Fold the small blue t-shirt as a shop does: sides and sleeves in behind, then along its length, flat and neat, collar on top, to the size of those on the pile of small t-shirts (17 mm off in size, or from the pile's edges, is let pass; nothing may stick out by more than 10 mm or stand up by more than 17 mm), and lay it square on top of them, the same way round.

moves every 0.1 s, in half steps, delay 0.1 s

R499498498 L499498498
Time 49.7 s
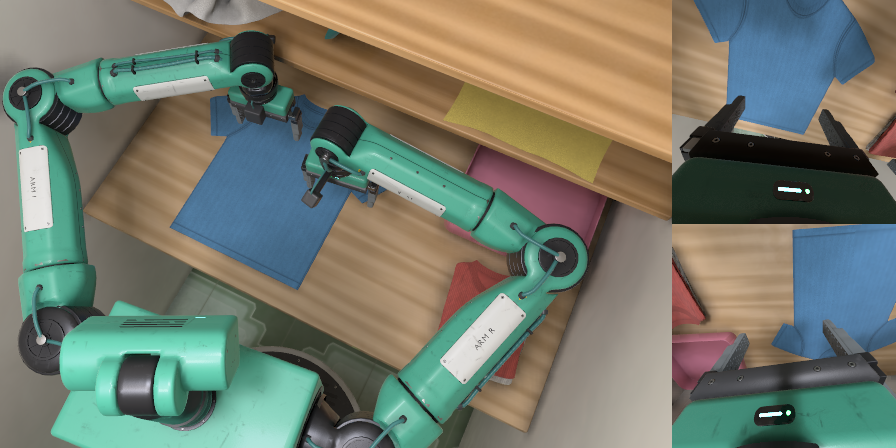C568 R501758368500600500406500534110e580717320 L466757403500600500594500466110e375714390

R502502504504500498500 L499498494498500501500
R507506514512500497500 L499498487496500500500
R511510524517500494500 L499498483494500501500
R513512527521500492500 L498498481491500500500
R514512529524500491500 L499498478489498501500
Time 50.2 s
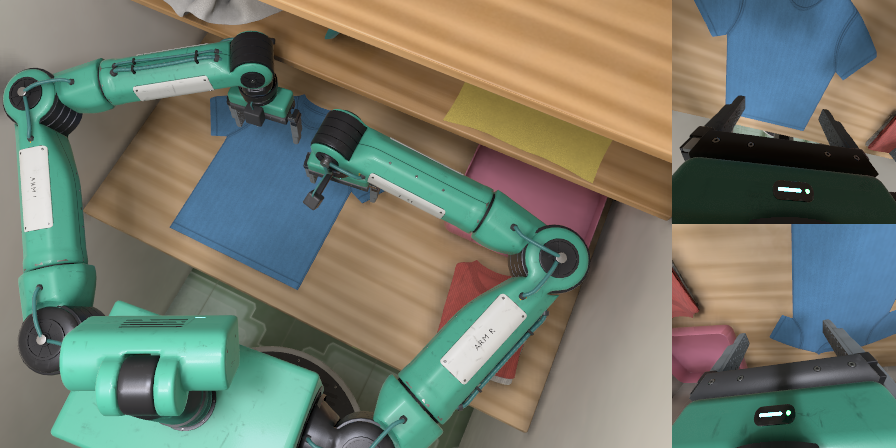C568 R504760373504599512406500534110e581717319 L466757400500600495594498466110e375715390

R515510533526500490500 L497498475489498501500
R517508536528500489500 L499496474489500501500
R516506539530500488500 L498496472487500501500
R518502538532500489500 L498496472487500501500
R518500538532500489500 L498494472487500500500
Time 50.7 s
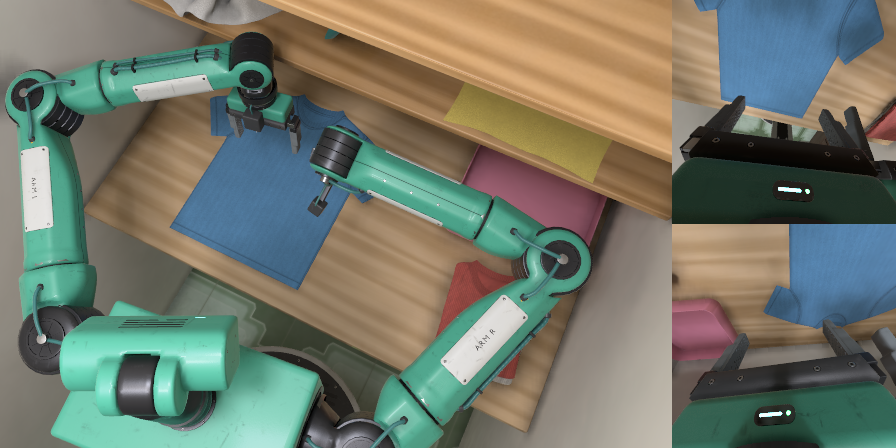C568 R508763384513592538406500534110e582718318 L466756394499599484594495467110e375716391

R518496538533500486500 L497494470485498501500
R515490537533500486500 L497494470486498502500
R515486533534500488500 L497492470486500502500
R514484531534500488500 L499492470485500501500
R512482525532500487500 L500492471487498500500
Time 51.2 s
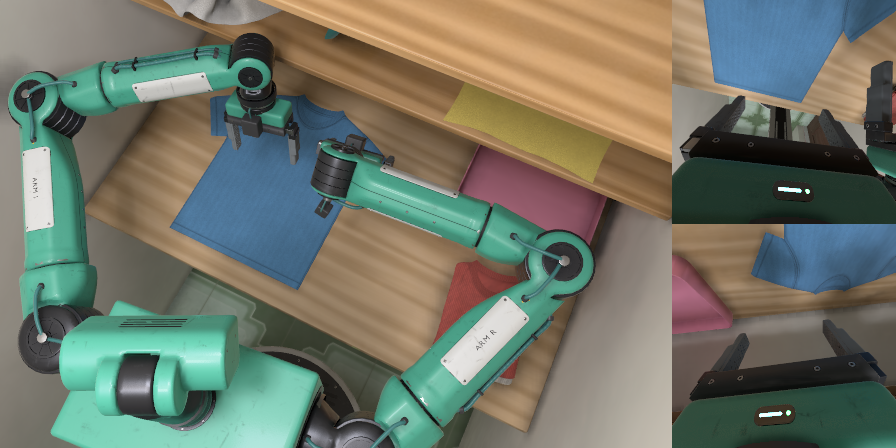C568 R513760394523573564406500534110e583718317 L465755386499596471595492469110e375718391

R511478524530500488500 L498490472487498501500
R509476520531500490500 L497490475487500501500
R508476516528500489500 L498492477487500501500e500500500
R509478514526500490500 L498492477489500501500
R507476510524500491500 L499490478489500501500
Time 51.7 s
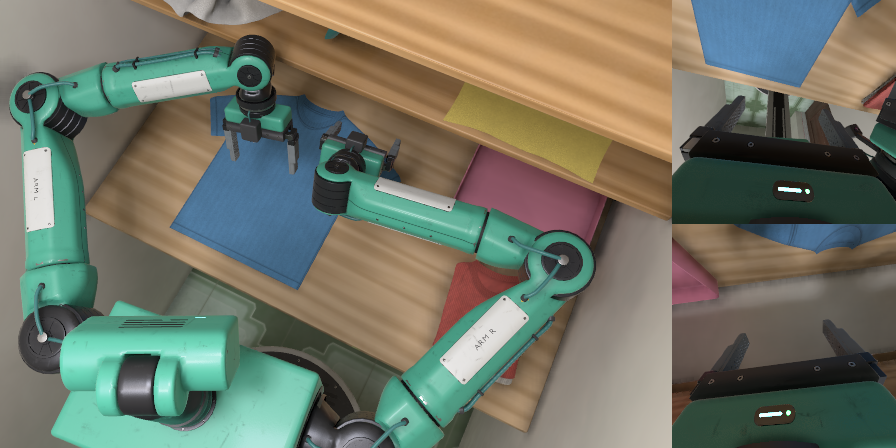C568 R515754400530551581406500534110e584718317 L465753380498592460595489471110e375719391

R505478506523500492500 L500492480491500500500
R503480505519500493500 L499492485492498502500
R501486502513500494500 L499494489
L499496494497500499500
hold
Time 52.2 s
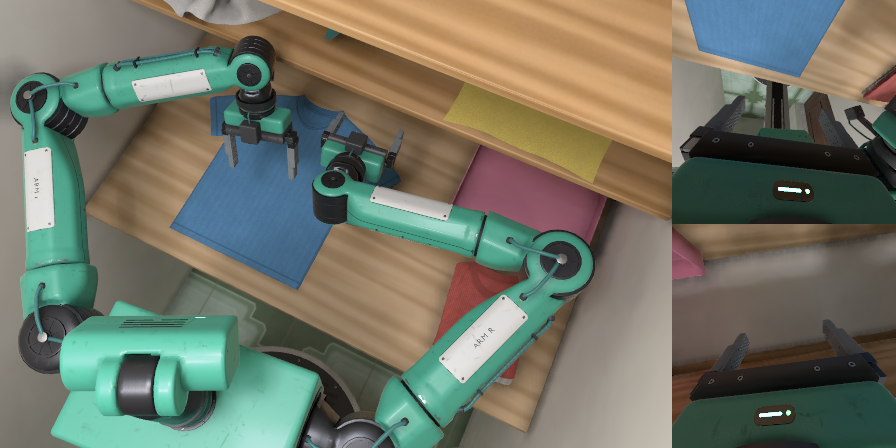C568 R516751401532537587406500534110e584718317 L465751377498589455595488472110e375719391

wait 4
R500498496 L500498496
hold
hold
hold
B499500500
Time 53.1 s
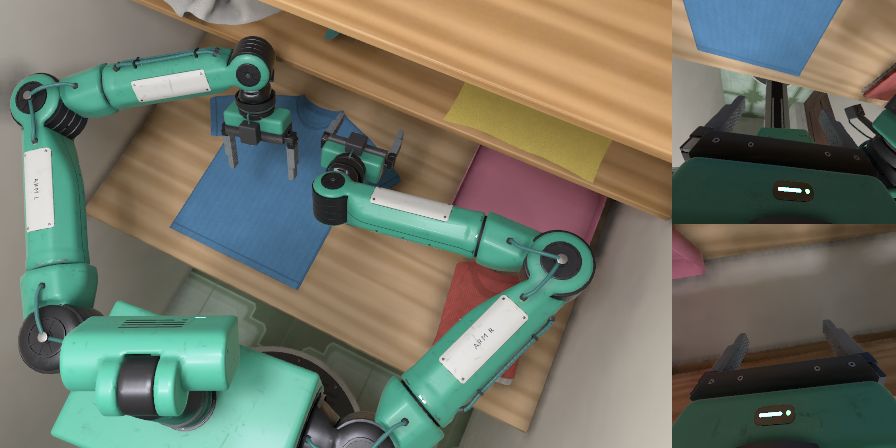C568 R516751401532538587406500534110e584718316 L465751377498589454595487472110e375719391

B493500499
L498498496 B482501498
B469502498
B458503497
B449504496
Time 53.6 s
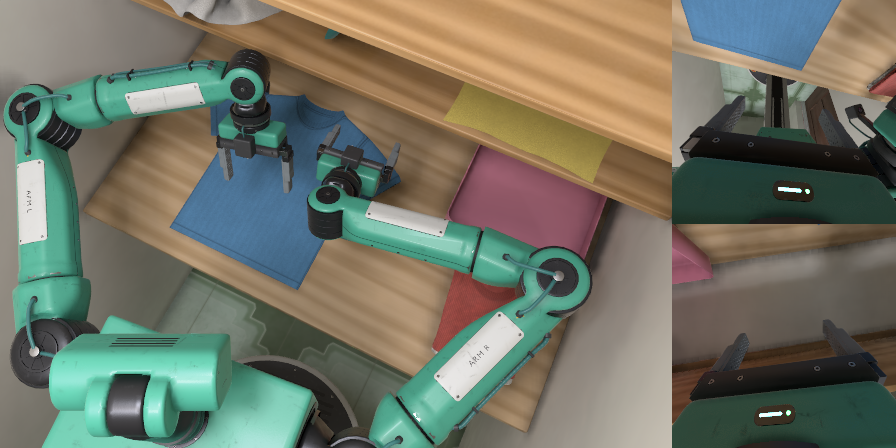C568 R513751392532538587406500535110e581718309 L462752368498589454595487472110e373719385

B442504495
B438504495
B437505495
R499498498 B438505495
B441504495
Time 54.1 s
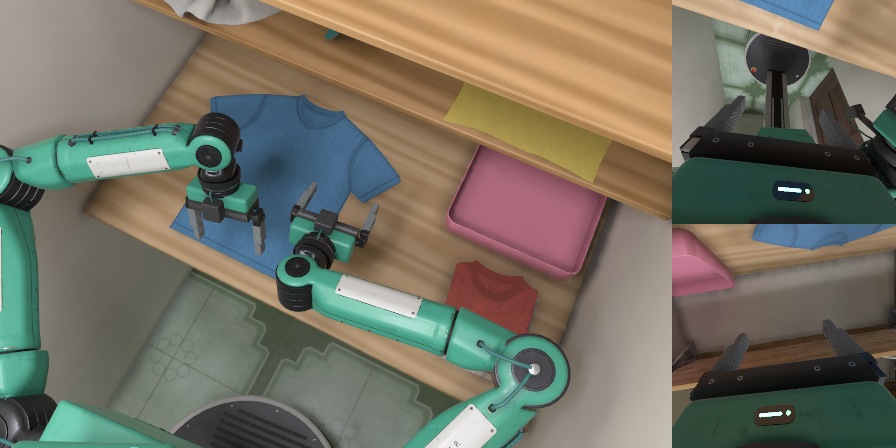C568 R501750357534537586407500537110e566718271 L449751334497589454594487470110e360719351

B447503496
B455503497
B465503497
B477502498
B489500499
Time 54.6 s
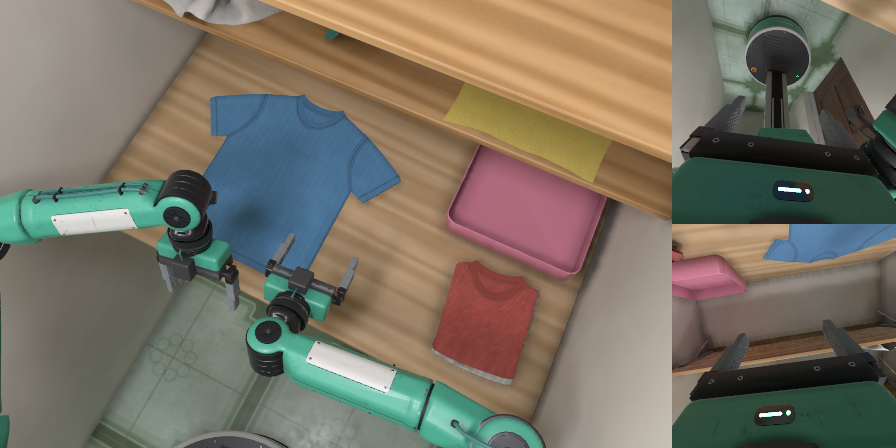C568 R493750336535537586407500538110e557718250 L441751314497589455594487469110e352720332

hold
hold
hold
hold
hold
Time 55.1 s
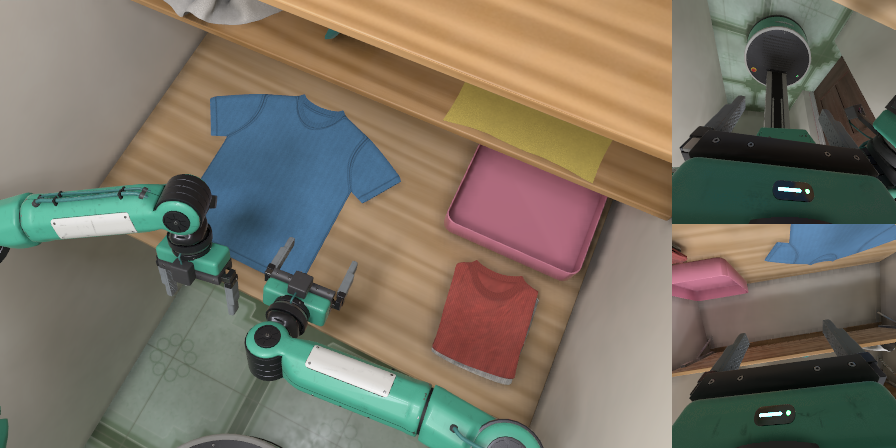C568 R493750336535538586407500538110e557718249 L441751314497589454594487468110e352719331

hold
hold
hold
hold
hold
R499494498 L499494498
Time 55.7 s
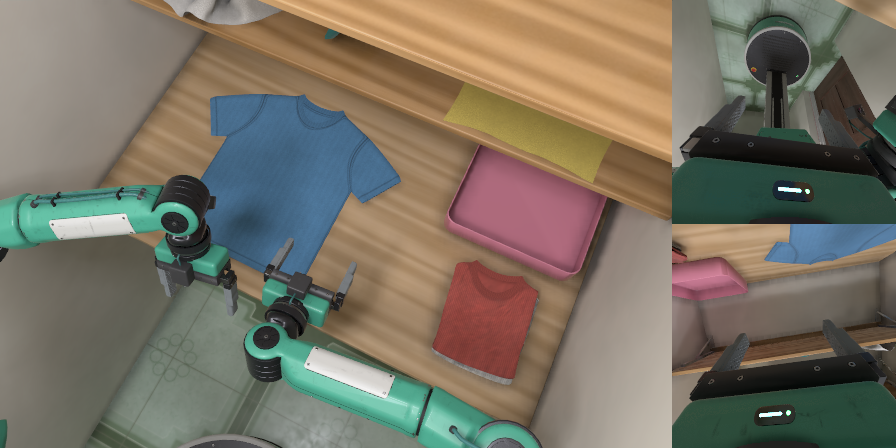C568 R493750336535538586407500538110e557718249 L441751314497589454594487468110e352719331

R499486498e500492500 L499488498e503490501
R499478498e500480500 L499478498e503480501
R498470496e500472500 L498468496e503472501
R498462496e500468500 L498462496e503468501
R499452498e500462500 L499454498e504462500
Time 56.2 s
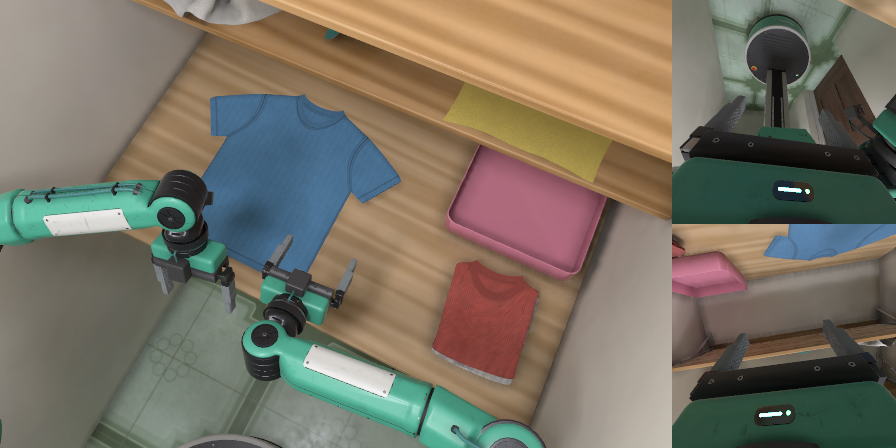C568 R493744336535538586407500538110e557712249 L441745314497589454594487468110e352713331

R501454497e500462500 L499454498e504462500
R501458497e500462500 L501456497e504464500
R499462498e500466500 L501464497e504468503
R499458498e501464502 L499460498e503464501
R499456498e501460502 L499458498e503458501
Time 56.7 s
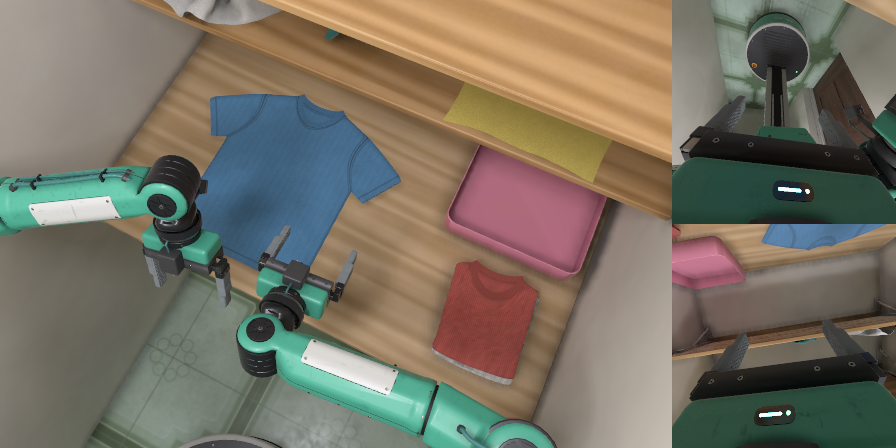C568 R493732336535538586407500538110e557701249 L441733314497589454594487468110e352703331

R499454498e500456500 L498452496e503456501
R499458498e500460500 L498456496e503460501
R499460498e500464500 L499460498e503462501
R499462498e500466500 L499462498e503464501
R499460498e500466500 L499462498e503466501
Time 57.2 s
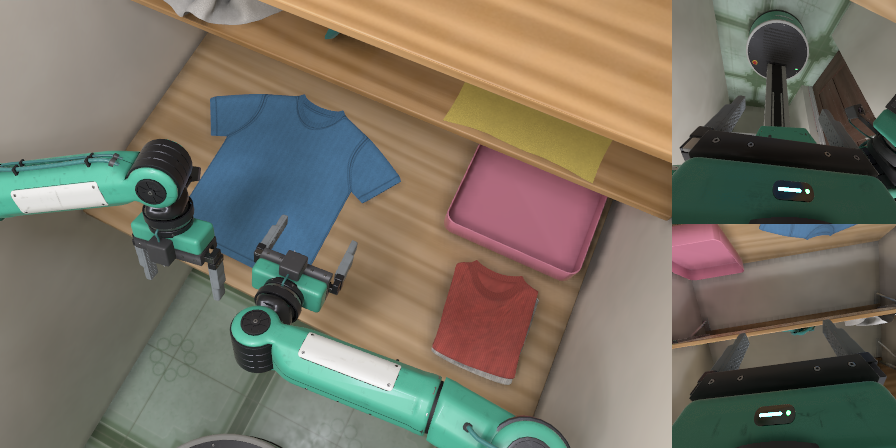C568 R493721336535538586407500538110e557690249 L441722314497589454594487469110e352691331

R498460496e500466500 L499462498e503466501
R498464496e501468502 L498464496e503468501
R499460498e501464502 L498460496e503464501
R499456498e500460500 L499456498e504460500
R498462496e500464500 L501462497e504464500
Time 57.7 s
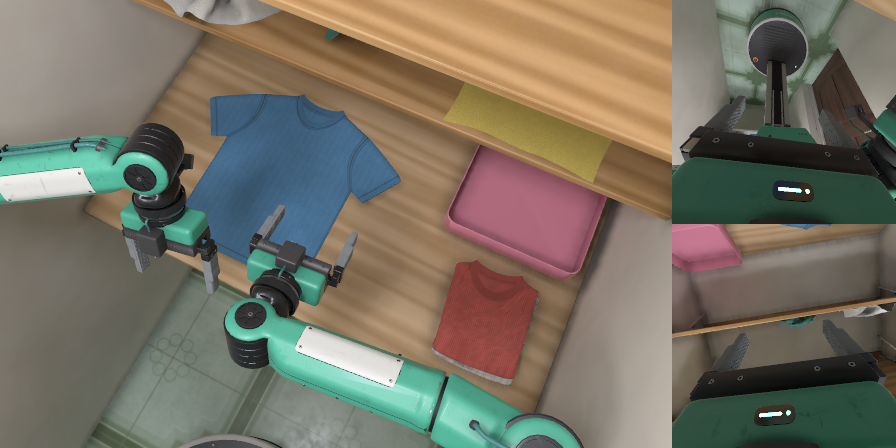C568 R493711336535538586407500538110e557679249 L441711314497589454594487469110e352681331

R500466496e500468500 L500466496e505470502
R501460497e500466500 L499462498e503466501
R499460498e501466502 L499460498e503464501
R499458498e499462503 L499458498e503462501
R499456498e501460502 L498456496e503460501
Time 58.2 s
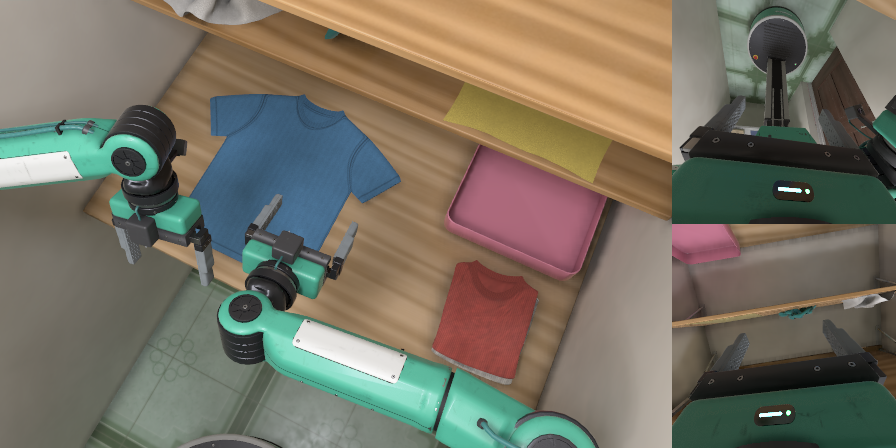C568 R493702336535538586407500538110e557671249 L441702314497589454594487469110e352673331

R498454496e500458500 L498456496e503458501
R498456496e500460500 L499458498e504460500
R499462498e500466500 L499462498e504464500
R499466498e501470502 L501466497e504470500
R499468498e501470502 L501466497e504470503
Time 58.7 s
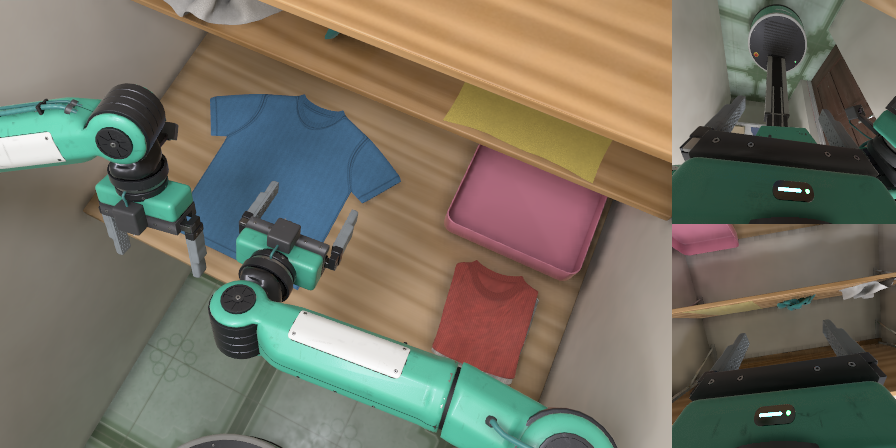C568 R493690336535538586407500538110e557658249 L441691314497589454594487469110e352660331

R499470498e501468502 L498470496e503468501
R500478496e501478502 L498480496e501476502
R498488496e499494503 L499490498
R499496498
L499498498
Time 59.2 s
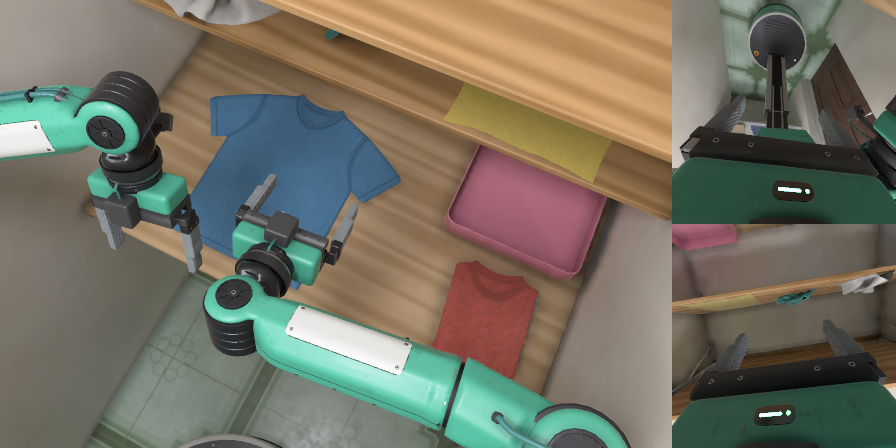C568 R493686336535538586407500538110e557653249 L441687314497589454594487468110e352655332

hold
hold
hold
hold
L503500501501504497500
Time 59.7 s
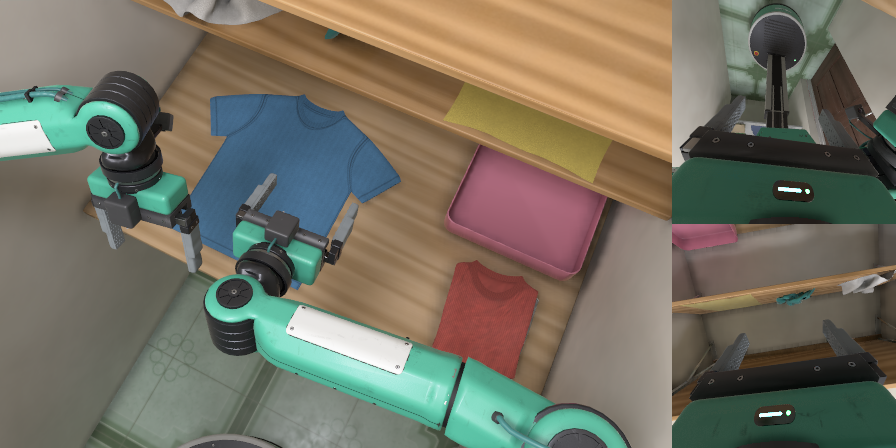C568 R493685336535538586407500538110e557654249 L441686314497589454594487468110e352655332

L508504507503508492500
L512510512506512489500e511520504
L517514516507518486500e516532506
L520518524509524481500e516538506
L525522530511526477500e513544505
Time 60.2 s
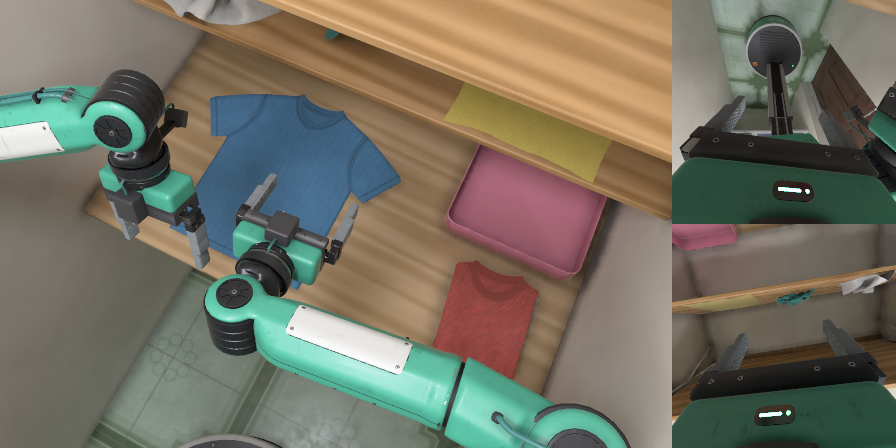C568 R493685336535538586407500538110e557654249 L445690318501591459586478454110e354661332

L528526536514530473500e518554505
Re500500500 L531530543516534473500e521560503
L531534547518536472500e518564500
L530538554519538471500e519572498
L528542560524540471500e522578494
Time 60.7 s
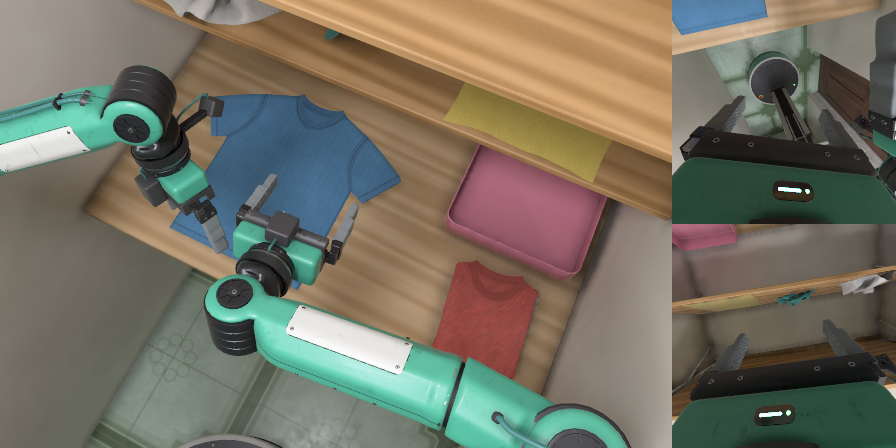C568 R493685336535538586407500538110e557653249 L453699331514595471559468426110e358677333

L524548564525538473500e522586490
L516552567526538475500e517586485
L507560572527538478500e515588480
L499568573529536482500e515590475
L488576574530534488500e512590470
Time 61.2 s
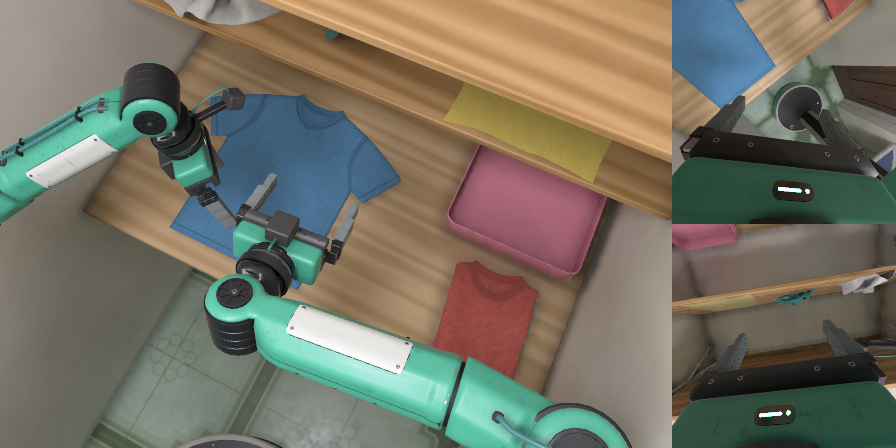C568 R493685336535538586407500538110e557653249 L457713349526595485526478406110e362696330

L478582570528532493500e512588465
L465588567525532497500e510586460
L454596562525530501500e506584455
L443604553523528507500e505580454
L434606542519526511500e504574452
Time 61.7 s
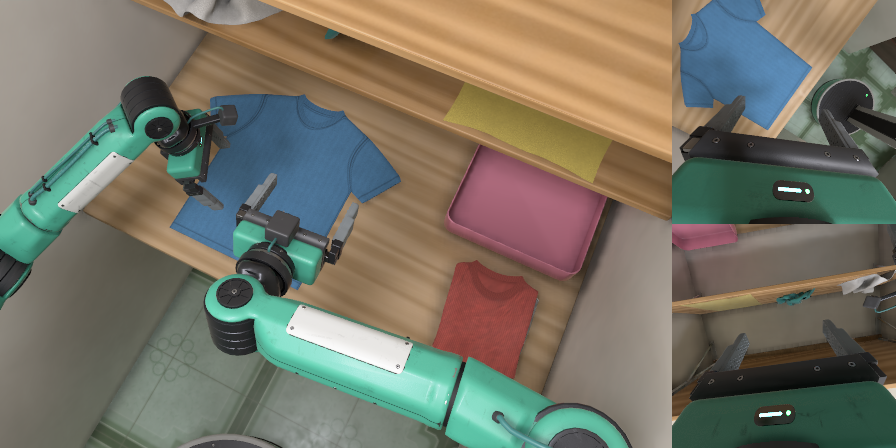C568 R493686336535538586407500538110e557653249 L446740369526597500492502400110e364724317

L427606532513526514500e501568451
L423606523509524515500e501562451
L422602512508522516500e502556453
L423594505504522518500e501546455
L428584497502520519500e501540460
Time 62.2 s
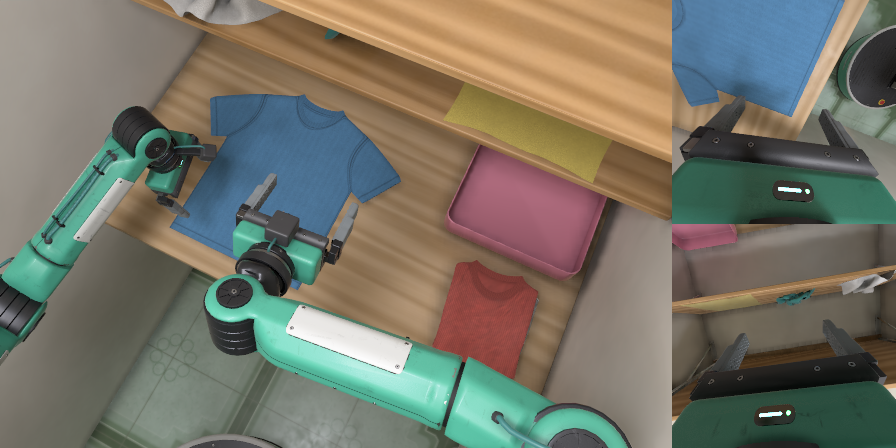C568 R493685336535538586407500538110e557653249 L426769375513599503469507405110e363741303

L434574491501518515500e500534462
L442562490500514513500e499526470
L452550487499512512500e501520478
L464536488498508510500e503514483
L476522491498504505500e505508491
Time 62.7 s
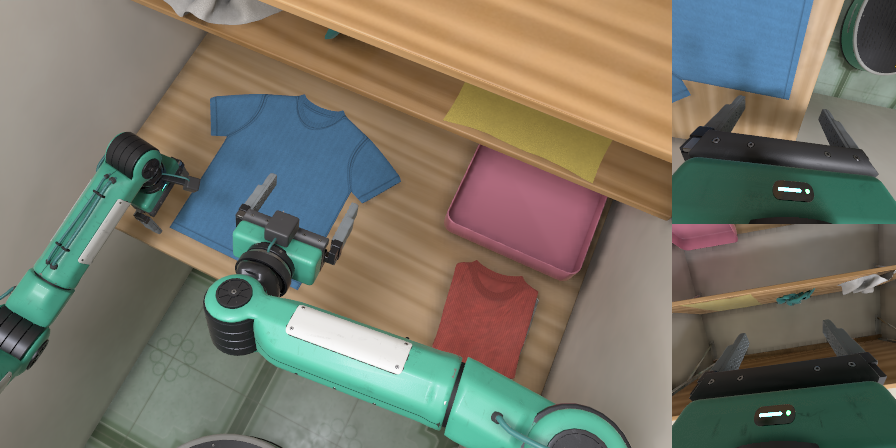C568 R493686336535538586407500538110e557653249 L412784373502600501457501410110e362748296

L489510494499502503500
hold
hold
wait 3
L501496497
hold
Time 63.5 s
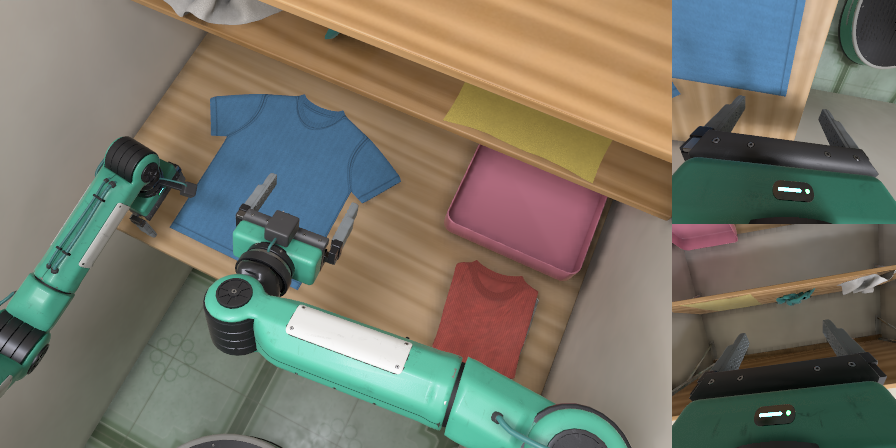C568 R493685336535538586407500538110e557653249 L410786373500600500456500410110e362749294

hold
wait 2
R498502496499500503500
R496508495498500510500
R494516496496500515500e506506495
R493524494494500520500e505508496
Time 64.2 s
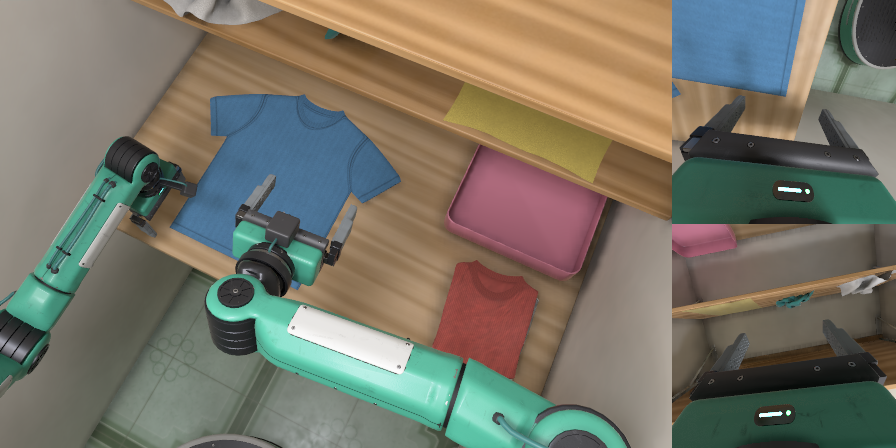C568 R492688336533541585408495538110e558654248 L410786372500600500456500410110e362749294

R489530492491500528500e509510491
R484534490488502536500e511514490
R480540485487504542500e509518491 L499498498
R474542483485504549500e515518484
R471542481484506556500e516522482
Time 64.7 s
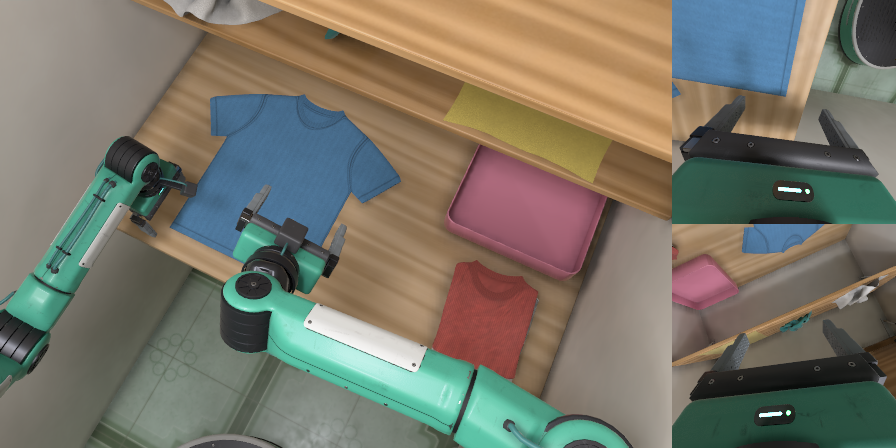C568 R488698333516560579415467542110e561658246 L410786373500600500456500410110e362749294

R465540477481510562500e517522481
R458536471477514568500e517526481
R454530469476518575500e519526475
R449520467472520582500e519530474
R447506467468524586500e521528470
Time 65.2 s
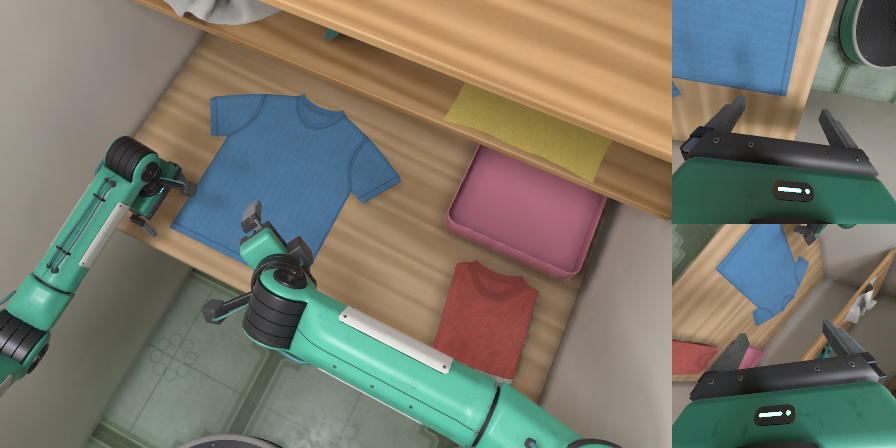C568 R478707327485574565452437560110e564663241 L410786373500600500456500410110e362749294

R447492467466530591500e520532468
R449474471461534596500e520532466 Le504496503
R501498497500500500500
hold
hold
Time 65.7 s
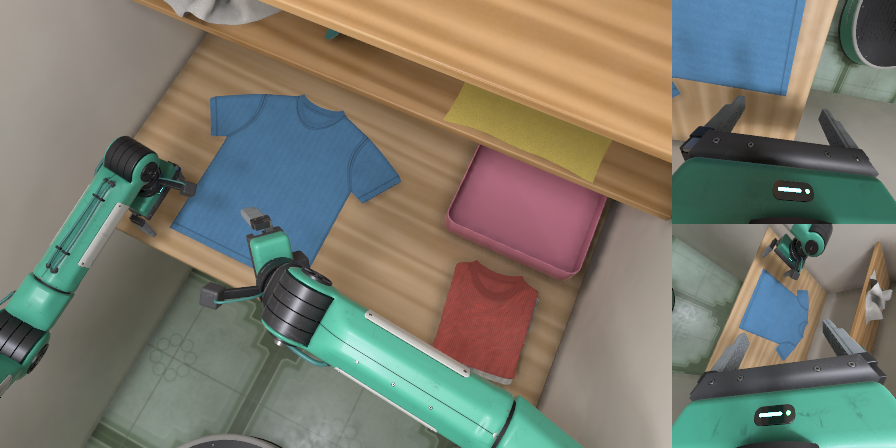C568 R471707323463573557486435574110e567667237 L410786373500600500456500410110e362749294

hold
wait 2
B500506500
B500518500
L497498499 B500528500
B500528500
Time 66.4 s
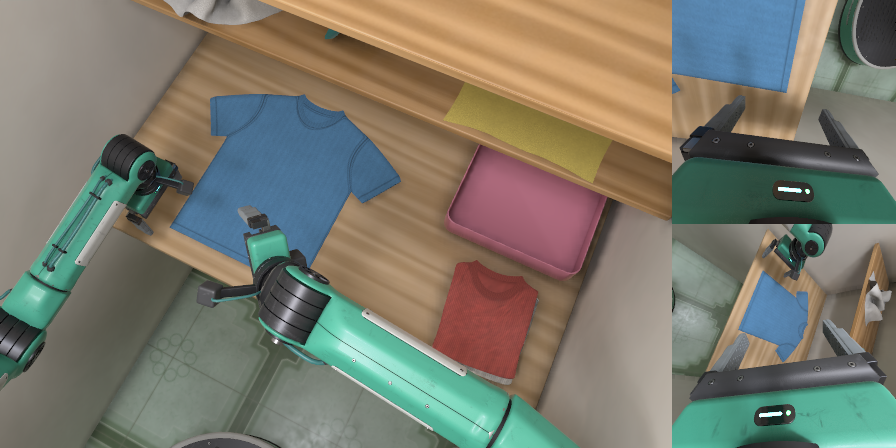C568 R466707325462573557487434574110e561667239 L405786375500600500456500410110e356749297

B500518500
hold
hold
hold
hold
